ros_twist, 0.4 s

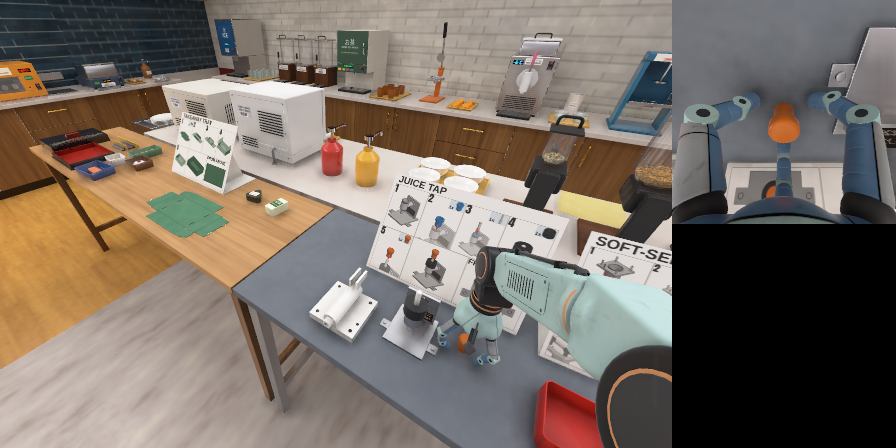R 501 299 16, 0 0 -100, 36 93 0, 62, tips 0 -39 146, 34 19 146, -34 19 146. Base. Camera 39 270 622, 58 56 -59, 69 -72 0

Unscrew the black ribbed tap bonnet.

twist: {linear: {x: 0.002, y: -0.002, z: 0.030}, angular: {x: 0.00, y: 0.00, z: 0.00}}
gripper: {position: 0.064}
thumb: {thumb_x: 0.000, thumb_y: 0.000, thumb_z: 0.000}
index: {index_x: 0.000, index_y: 0.000, index_z: 0.000}
middle: {middle_x: -0.001, middle_y: 0.002, middle_z: 0.003}
cmd_vel: {linear: {x: 0.000, y: 0.000}, angular: {z: 0.000}}
